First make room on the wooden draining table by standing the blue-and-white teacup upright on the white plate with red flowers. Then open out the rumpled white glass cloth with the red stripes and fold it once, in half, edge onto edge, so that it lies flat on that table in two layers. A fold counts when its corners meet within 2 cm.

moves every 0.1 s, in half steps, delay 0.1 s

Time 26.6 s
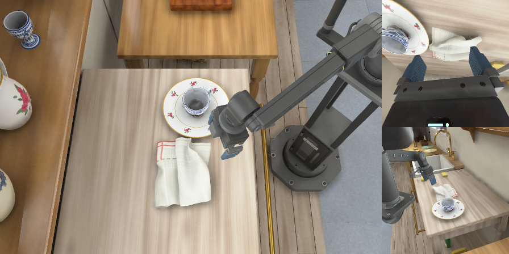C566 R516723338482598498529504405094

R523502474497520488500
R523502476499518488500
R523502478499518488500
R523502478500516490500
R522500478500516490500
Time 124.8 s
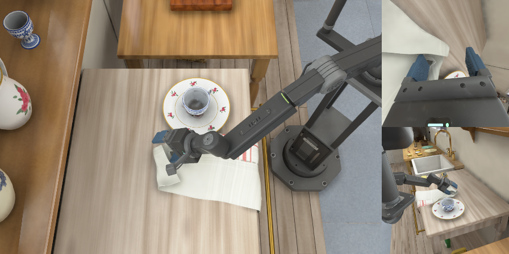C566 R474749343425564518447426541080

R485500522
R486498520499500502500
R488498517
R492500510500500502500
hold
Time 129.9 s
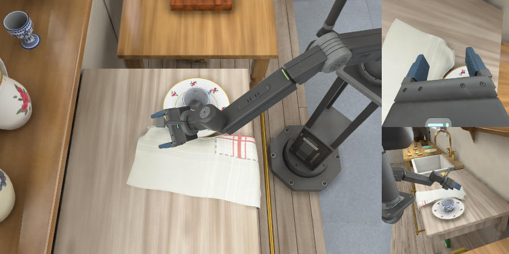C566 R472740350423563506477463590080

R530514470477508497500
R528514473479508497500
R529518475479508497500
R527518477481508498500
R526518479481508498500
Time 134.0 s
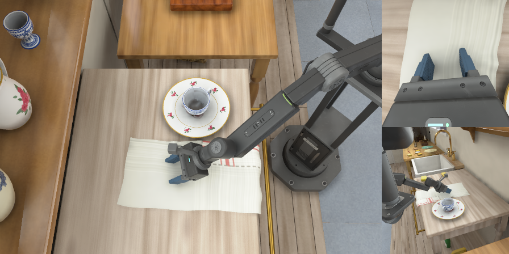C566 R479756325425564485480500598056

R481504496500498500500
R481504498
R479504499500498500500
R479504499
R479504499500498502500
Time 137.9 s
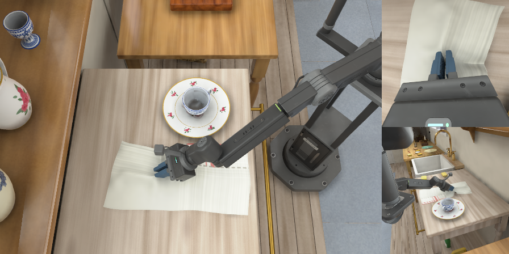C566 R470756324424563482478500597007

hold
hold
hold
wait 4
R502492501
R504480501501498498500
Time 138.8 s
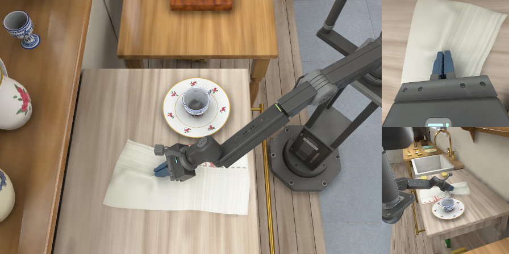C566 R470756324424563482478500597002

R504470501
R508470500501500498500
R510476500
R510476498499500496500
R512478499501500496500
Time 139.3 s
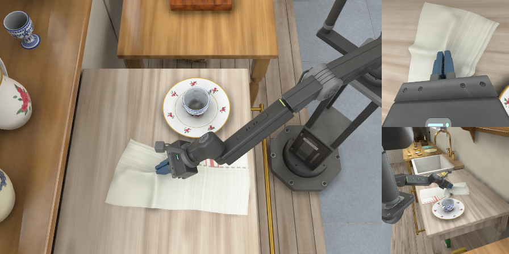C566 R472750324425564483477500597002

R515478501501500496500
R518480500501500496500
R520480499501500496500
R524480498501500496500
R529482499501500496500
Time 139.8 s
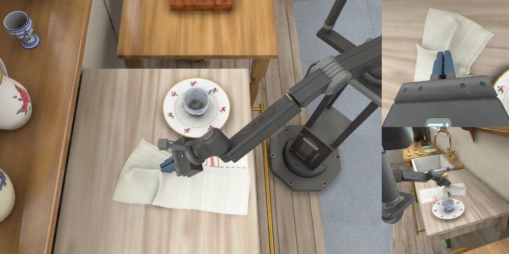C566 R476744324428567483477500597002

R528486497501500494500
R528490497502500493500
R529496499502500493500
R529498499501500494500
R529502499501500494500
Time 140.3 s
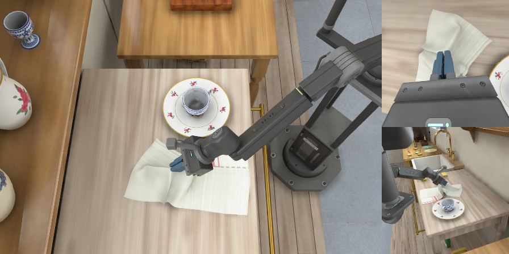C566 R484741324432571484477500597002

R530502497502500493500
R528504497502500493500
R528506497502500491500
R524508498502500493500
R518508500502500493500
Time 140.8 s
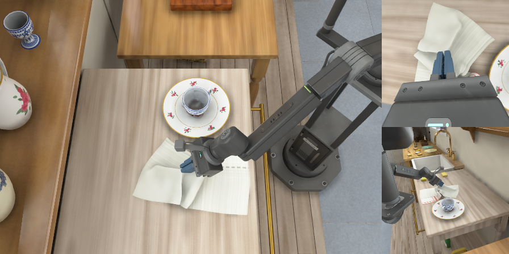C566 R491742323436576485477500597002

R515514501
R512518499501500496500
R510522498501500496500
R506522499
R504516499500500498500
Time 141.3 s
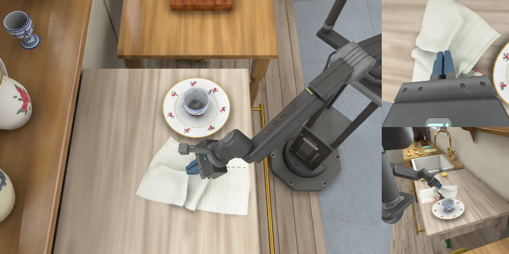C566 R494747323439578486478500597002

hold
hold
hold
hold
hold
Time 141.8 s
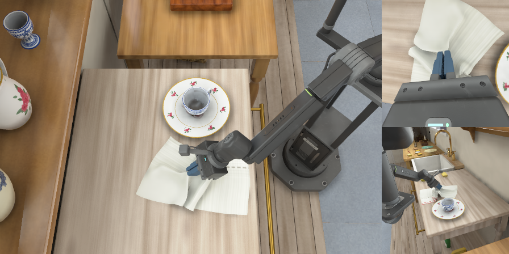C566 R495748323440579486478500597002

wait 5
R494500499
R487502497500498502500
R483502496499498504500
R480502494499498504500
R478502495499498504500
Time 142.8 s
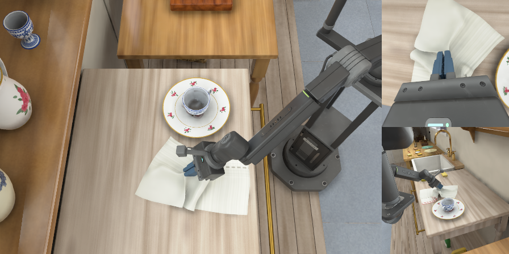C566 R492748322439578485477500597002

R478502495499496504500
R478502495499498504500
R480500494499498504500
R483502496499498504500
R485502497
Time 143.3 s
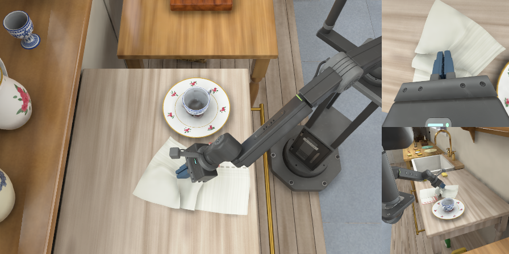C566 R487749321436575483475500597002

R491502498
hold
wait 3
R500500500498500500532
hold
hold
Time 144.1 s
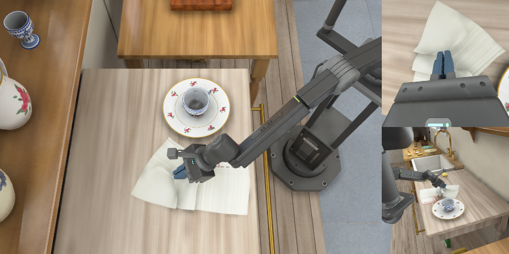C566 R485749320436574483474500597002

hold
hold
hold
hold
hold
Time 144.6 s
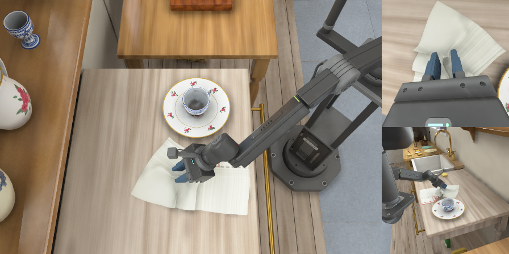C566 R485749320435574482474501597029

R500498498
R501490498
R504480499
R504474501502502500500
R504474501502502500505
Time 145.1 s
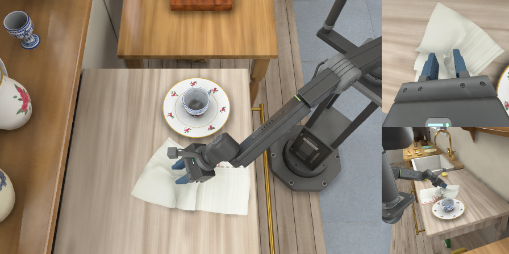C566 R485747320435574482474501597034

R504476501501502498500
R503480503500504498500
R503486505500504498500
R501490506500504498505
R500492510501506498497
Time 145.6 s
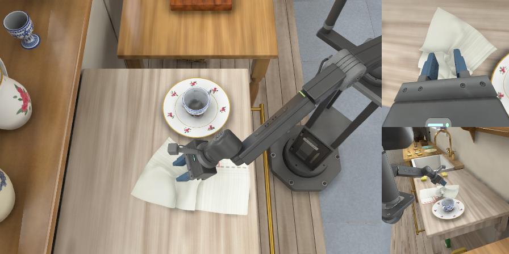C566 R486741321436575485477500597039

R497494515501506498500
R494494520501506498500
R492494525501506496500
R489496529501508496500
R485498532499510496500
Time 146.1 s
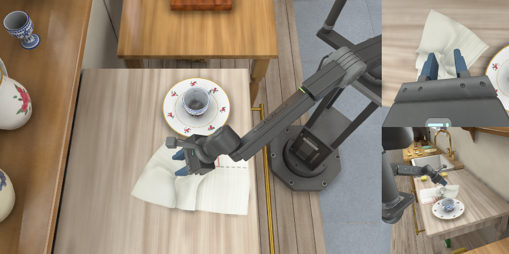C566 R485739326437577489483500598036

R483498539501510496500
R481496542501510496500
R482498544501510494500
R480500544501510494500
R485500530501508496500
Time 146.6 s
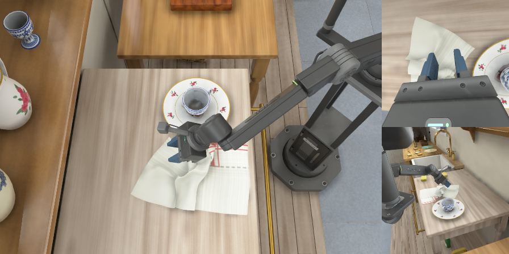C566 R481739335440580494491500600036

hold
hold
R500500500
hold
R499504504
R493514512500498498500
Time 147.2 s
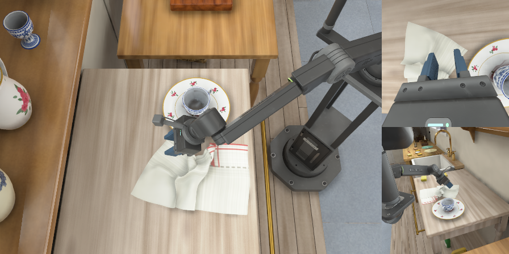C566 R479739339441581497494500600036

R488522519501498496500
R488524519501498496500
R488524519501498496500
R488522519499498496500
R490524517499498496500
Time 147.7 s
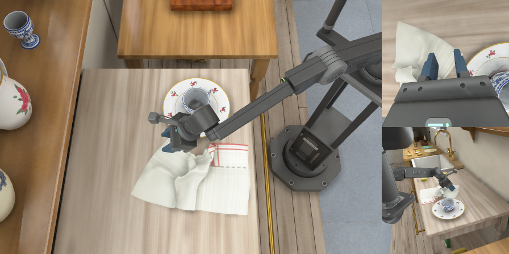C566 R476744344444583496493500600036

R491522514499498496500
R493522512501498496500
R494520510
R496522507
R495518505500500498500
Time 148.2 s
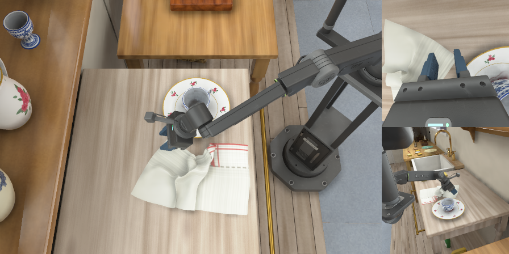C566 R474750347447585495491500600036

R497518503
R499518502
R499518502
R499518502501500498500
R499516502
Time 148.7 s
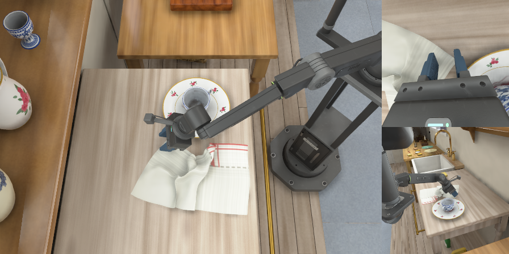C566 R474755348448585495491500600036

R499514502
R500512502
R500508500
hold
hold
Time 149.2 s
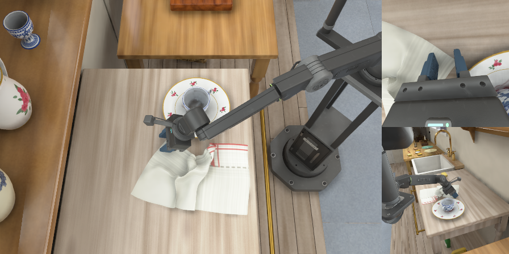C566 R473757348448586496491500600036

R500504500500500500490
hold
hold
hold
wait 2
R500504500500500500490
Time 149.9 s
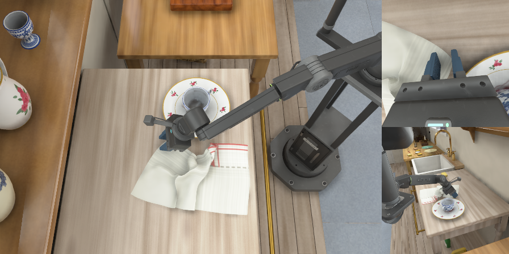C566 R473757348448585495491500600026

R500504500500500500490
hold
hold
R500504502500500500492
hold
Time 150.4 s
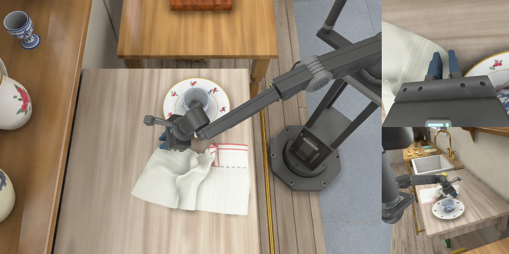C566 R473757348448585495491500600017

hold
hold
R502504500501500498495
hold
R500504500500500500500
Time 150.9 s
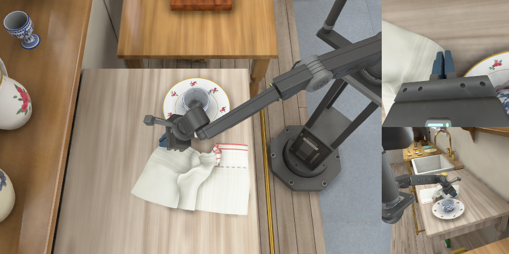C566 R473757348449586496491500600002

hold
hold
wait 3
R500496498500498502500
R497486495501496506500
R494478493500496510500
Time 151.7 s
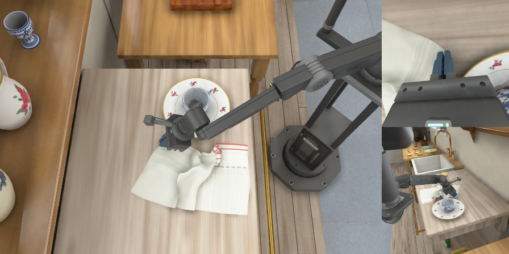C566 R473757348448585495491500600002

R492476494500496510500
R490476494501496512500
R490476494501496512500
R486472493499496515500
R482470492499494515500
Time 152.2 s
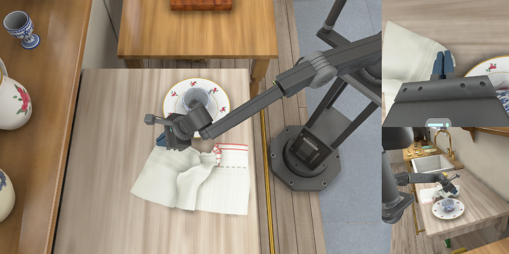C566 R471751347440580494487498599002

R480470493500494516500
R478468493498494519500
R477466491496494519500
R479464489498492519500
R481464488498492519500
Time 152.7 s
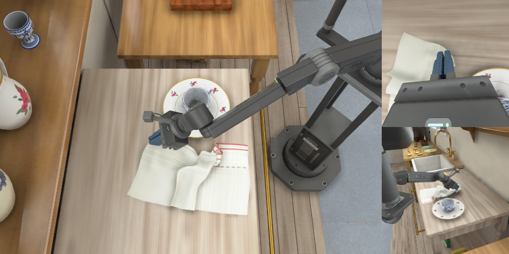C566 R466743345429570489482497598002

R483466488498492519500
R484466485498492517500
R486466485497492515500
R488466486499492515500
R491468488499492515500
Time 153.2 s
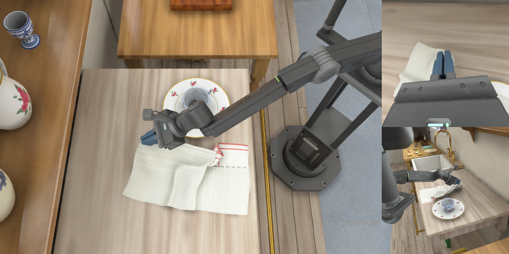C566 R462734341420557483476495597002

R494468485499492513500
R494468485500492510500
R496468484500492510500
R498468484500492510500
R499468486498492511500
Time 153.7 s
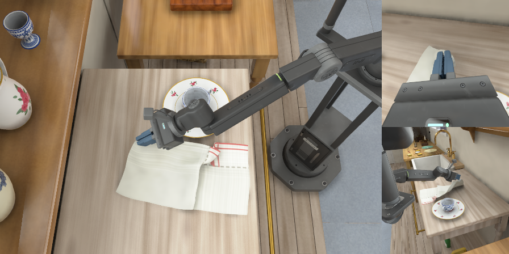C566 R460725337415548477470492595002

R501468485500492510500
R501470487500492508500
R501472487500494508500
R502482491
R501494496500498502500
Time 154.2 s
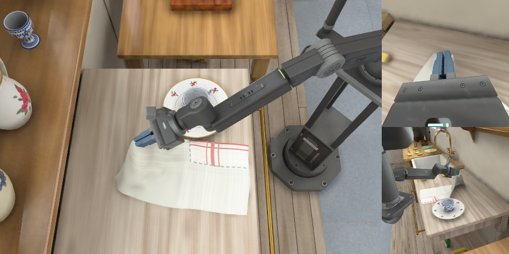C566 R460717333413541471464489593002

R500500500
hold
hold
hold
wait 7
R499520502500500498500
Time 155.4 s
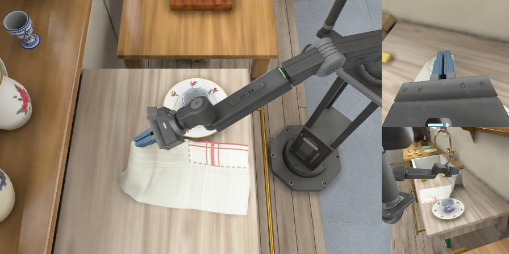C566 R460716333413541471463488592002

R495542503501500496500
R495552503
R496546501501500498500
R500542498503498497500
R501542498503498497500
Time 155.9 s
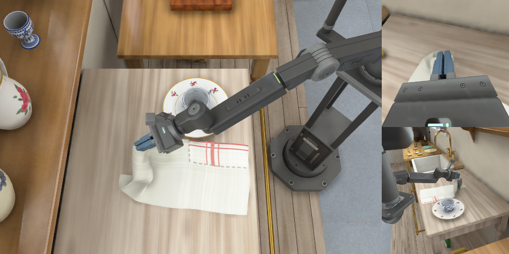C566 R459727334415543471463488592002

R503538495503496497500
R503538495503496497500
R504534493501496498500
R506534490501496498500
R507530488504494499500
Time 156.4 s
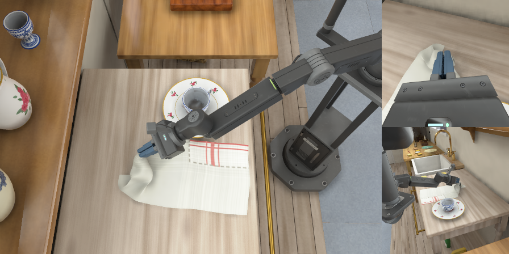C566 R460737332417547470460487591002

R508528484504492499500
R511528477504490499500
R515526468504490499500
R520522462504488501500
R521522460506486501500
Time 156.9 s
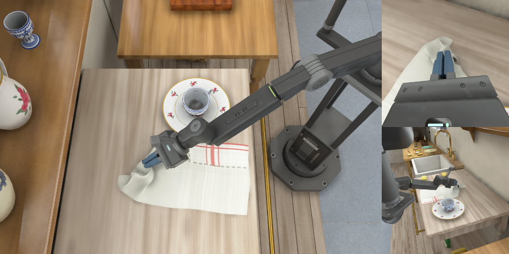C566 R463744326420548465453484587002

R525522457507484502500
R526518455507484502500
R526512455507482502500
R527510457509482504500
R527508457511482503500
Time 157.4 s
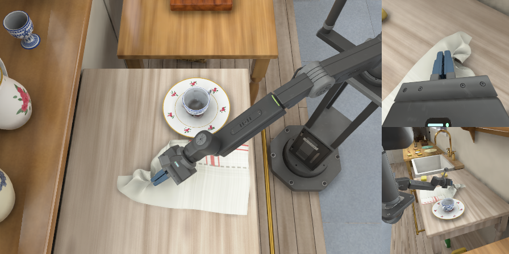C566 R469748314425549457441478577002

R527506459511482503500
R531506460511480503500
R536504461511480503500
R538504462513478501500
R541504463513478503500
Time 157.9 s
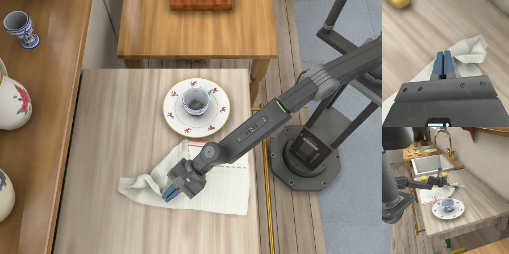C566 R478750302432552449428467561002

R543506465515478503500
R543502465513478503500
R530500478509484502500
hold
hold
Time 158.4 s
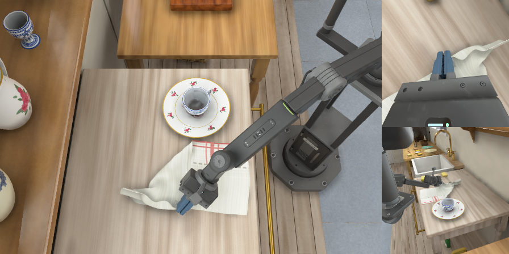C566 R487751296439556444421460547002

hold
hold
hold
hold
R512502505506494499500
R523504511510488498500
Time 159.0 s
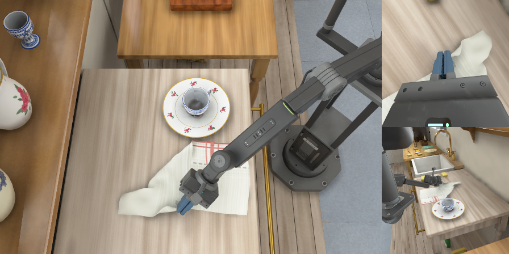C566 R487751296439556444421460546002

R528502514512484497500
R530504513514484497500
R530504515514482497500
R531504517512482497500
R531502517510482498500
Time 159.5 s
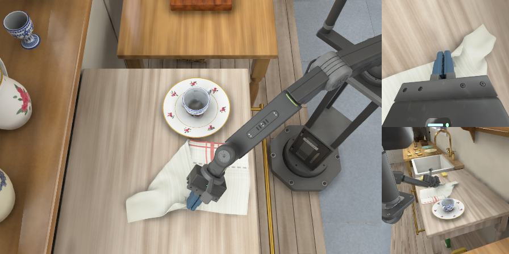C566 R494751299449564442414458529002

R533504517510484498500
R531504519510484498500
R532504521510482498500
R530504522510482498500
R532504521510482498500
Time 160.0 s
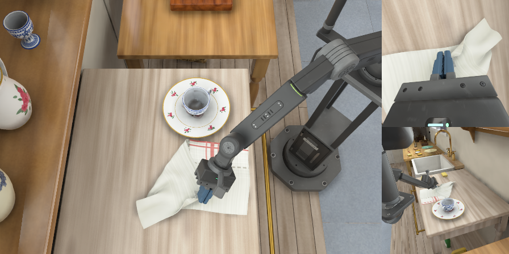C566 R503752304459570441410458512002

R532506521510482498500
R530504522508482498500
R528504522507480496500
R528502524507480496500
R529504526505482497500
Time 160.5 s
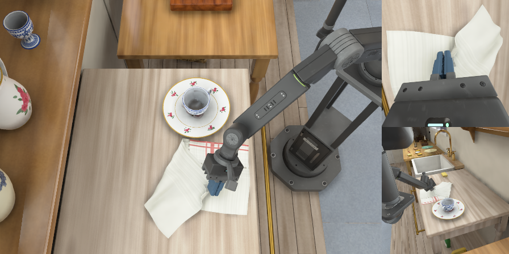C566 R510753310471575441409460493002

R530502524506482499500
R528504524505480497500
R527502526505480497500
R527502526503480497500
R527500526504480499500
